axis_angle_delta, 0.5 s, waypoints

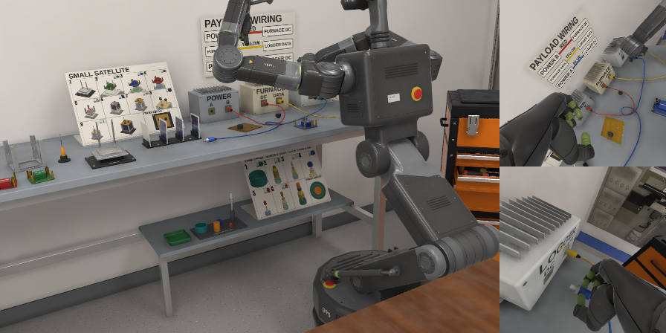R 616 -148 841, 26 1 -96, -1 -100 -2, 4, tips 18 32 107, 19 58 108, 7 46 63, -11 43 55, -22 42 50. L 450 314 1137, 0 0 -100, -92 40 0, 18, tips 17 -24 107, 17 -70 108, 6 -43 74, -10 -40 66, -22 -39 60. Base. Camera -1292 1210 1341, 84 -43 -33, -47 -88 -4

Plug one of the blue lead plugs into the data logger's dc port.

right position: 3.5 0.0 -0.1; rotation: 0.04 -0.87 0.50 1.8; gripper: 0.0; thumb: 0.1 1.5 -0.8; index: 0.4 -1.8 -1.3; middle: 0.0 0.0 0.0; ring: 0.0 0.0 0.0; little: 0.0 0.0 0.0
left position: 0.0 0.0 0.0; gripper: 1.8; thumb: 0.0 0.1 0.0; middle: 0.1 0.0 0.0; ring: 0.0 0.0 0.0; little: 0.0 0.0 0.0
base: 0.0 0.0 0.0
